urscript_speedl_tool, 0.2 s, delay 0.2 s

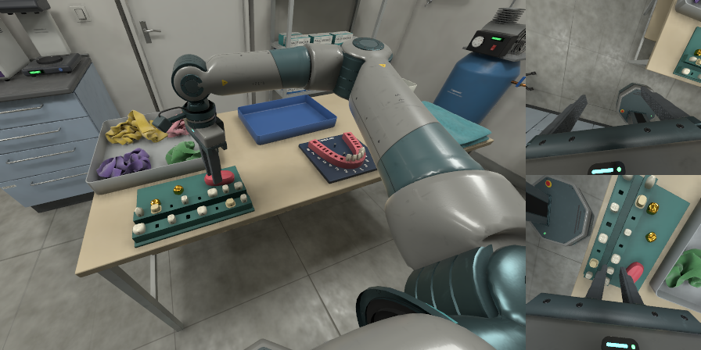R -135 407 423, 0 100 0, -59 0 81, 29. L -552 256 65, 0 100 0, 68 0 73, 128. Base. Head -28 44. Camera 520, 0 69 72, 100 0 0

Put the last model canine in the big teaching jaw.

speedl(in_tool([0.242, 0.042, 0.006, 0.01, 0.00, 0.27]), a=5) # right
rq_move(197) # right
speedl(in_tool([0.000, 0.000, 0.000, 0.00, 0.00, 0.00]), a=5) # left
rq_move(0) # left
set_base([0.000, 0.000, 0.00])
set_head([0.00, 0.00])
